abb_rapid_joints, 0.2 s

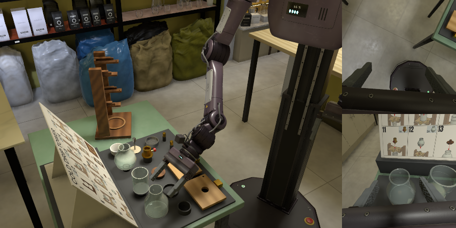R joints 16 16 -52 58 33 -23 45, 609 -190 106, 85 -16 -50, -18 -98 0, 82. L joints -55 24 -14 144 19 -67 9, 255 200 255, 34 -1 -94, 0 -100 1, 110. Torso joints 897. Base. Camera 1144 289 866, -64 -53 -56, -63 77 0
T_ROB_R: MoveAbsJ [16.2,16.4,-52.5,58.5,33.3,-22.7,44.5], vmax, fine, tool0;
T_ROB_R: g_MoveTo 82.0;
T_ROB_L: MoveAbsJ [-54.7,23.5,-14.0,144.4,18.7,-67.1,8.8], vmax, fine, tool0;
T_ROB_L: g_MoveTo 110.0;
Set_torso [896.8];
Set_base [0.0,0.0,0.0];

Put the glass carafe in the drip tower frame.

T_ROB_R: MoveAbsJ [18.2,14.3,-52.0,53.0,31.9,-20.5,45.7], vmax, fine, tool0;
T_ROB_R: g_MoveTo 75.0;
Set_base [0.2,-0.1,0.0];
